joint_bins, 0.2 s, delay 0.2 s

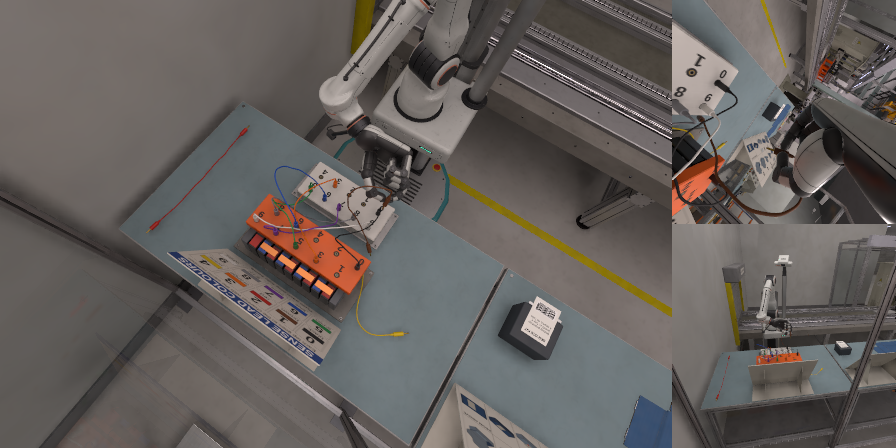R joints 21 0 135 -79 -94 -19, 517 107 235, 80 55 -25, -60 76 -25, 0, tips 24 51 155, 26 78 157, 10 64 89, -14 61 80, -31 60 73. Torso joints 525. Base. Camera 943 160 1113, -32 -14 -94, -53 85 5

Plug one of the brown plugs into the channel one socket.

138 139 131 125 126 128 0 128 128 128 128 128 128 128 128 128 128 128 128 128 128 128 128 128 128 128
